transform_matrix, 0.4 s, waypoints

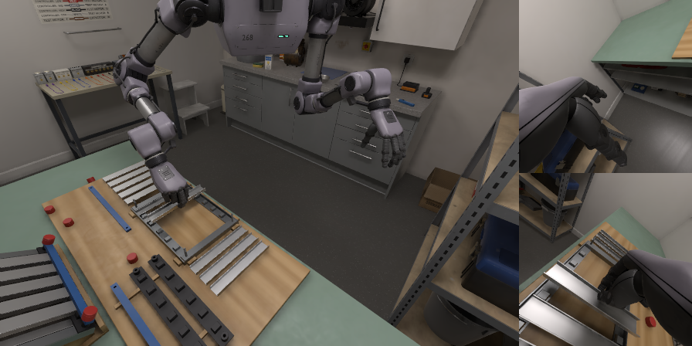R 295 -357 77, 0 0 -100, 86 51 0, 0, tips 15 40 124, 21 53 125, 5 53 125, -12 43 56, -28 40 51. L 410 260 214, 0 0 -100, -100 0 0, 96, tips 15 12 123, 26 -105 124, 5 -106 125, -16 -106 122, -40 -102 103. Base. Camera 933 -315 634, -76 27 -60, 32 95 2
right matrix: -0.508 0.862 -0.001 0.295 0.862 0.508 0.004 -0.357 0.004 0.001 -1.000 0.077; gripper: 0.000; thumb: 0.015 0.040 0.124; index: 0.021 0.053 0.125; middle: 0.005 0.053 0.125; ring: -0.012 0.043 0.056; little: -0.028 0.040 0.051
left matrix: 0.000 -1.000 -0.001 0.410 -1.000 0.000 -0.001 0.260 0.001 0.001 -1.000 0.214; gripper: 0.096; thumb: 0.015 0.012 0.123; index: 0.026 -0.105 0.124; middle: 0.005 -0.106 0.125; ring: -0.016 -0.106 0.122; little: -0.040 -0.102 0.103
base: 0.000 0.000 0.000

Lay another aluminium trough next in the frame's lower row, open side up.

right matrix: -0.502 0.865 -0.004 0.293 0.865 0.502 -0.002 -0.356 0.000 -0.005 -1.000 0.057; thumb: 0.016 0.048 0.121; index: 0.021 0.048 0.124; middle: 0.005 0.050 0.124
left matrix: 0.000 -1.000 0.000 0.411 -1.000 0.000 0.000 0.260 0.000 0.000 -1.000 0.213
